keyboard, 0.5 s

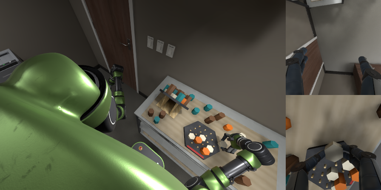R 568 762 82, 0 100 -3, -27 -3 -96, 38, tips 0 -26 144, 12 29 146, -12 28 146. L -265 762 594, -6 97 23, -75 11 -66, 126, tips 0 75 145, 12 -74 147, -12 -74 147. Base. Camera 849, 0 84 54, 100 0 0

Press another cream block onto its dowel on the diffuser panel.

R> a22 f11 w21 q4 x15
